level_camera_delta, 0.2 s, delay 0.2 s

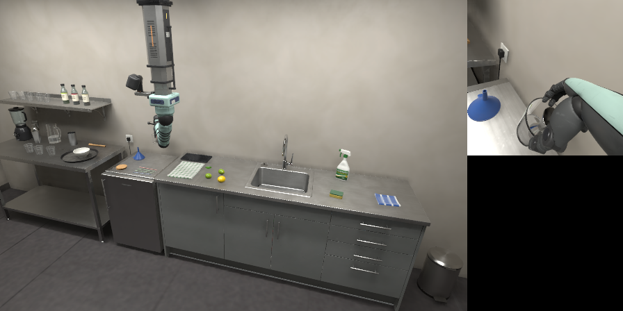R -782 968 2742, -15 99 -3, -18 0 98, 71, tips 15 4 124, 24 89 126, 5 90 125, -12 43 56, -28 40 51. Base. Camera 1172, 0 40 92, 100 -1 0

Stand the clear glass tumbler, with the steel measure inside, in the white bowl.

R499499499500500500485t502531496i500484499m499484498r500500500l500500500 B598437617
